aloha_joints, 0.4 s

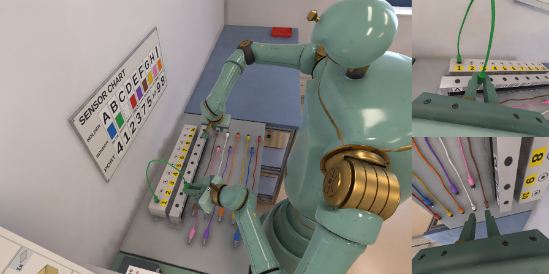R joints 88 29 -102 106 116 -127 36, 432 -189 105, 1 -43 -90, 100 -3 2, 21. L joints 19 40 -51 127 0 -65 75, 470 127 110, 87 -25 -42, -28 -96 0, 14. Torso joints 322. Base. Camera 269 549 836, 20 -67 -72, -97 -24 -5
[0.331, 0.696, -0.897, 2.217, 0.004, -1.134, 1.317, 0.13, 1.531, 0.508, -1.774, 1.845, 2.032, -2.211, 0.625, 0.19, 0.322, 0.000, 0.000, 0.000]

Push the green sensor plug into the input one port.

[0.353, 0.666, -0.889, 2.172, 0.012, -1.134, 1.312, 0.00, 1.518, 0.516, -1.892, 1.859, 2.013, -2.260, 0.675, 0.19, 0.322, 0.000, 0.000, 0.000]
